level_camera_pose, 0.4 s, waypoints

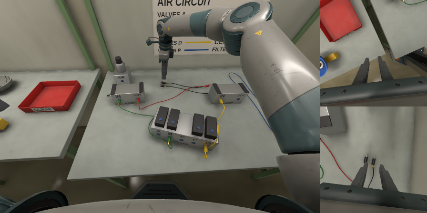R 28 452 622, 0 100 0, 18 0 98, 39. L -470 262 221, 0 100 0, 97 0 -25, 29. Base. Camera 1319, 0 77 63, 100 0 0
R507613405500600500518500598039 L382565305500600500597500475029 B500500500

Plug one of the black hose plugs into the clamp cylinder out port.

R507627405500600500525500597021 L383565305
